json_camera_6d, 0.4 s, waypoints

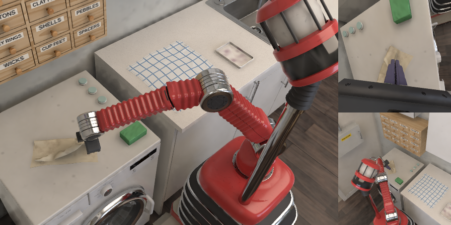R -313 116 1421, -23 27 93, 29 94 -20, 2. Camera 2120, 10 -65 -76
{"arm": {"position": [-0.313, 0.116, 1.421], "rotation": [0.929, -0.225, 0.295, 0.291, 0.935, -0.201], "gripper": 0.002}}

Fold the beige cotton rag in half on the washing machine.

{"arm": {"position": [-0.303, 0.160, 1.440], "rotation": [0.979, -0.088, 0.183, 0.094, 0.995, -0.025], "gripper": 0.004}}
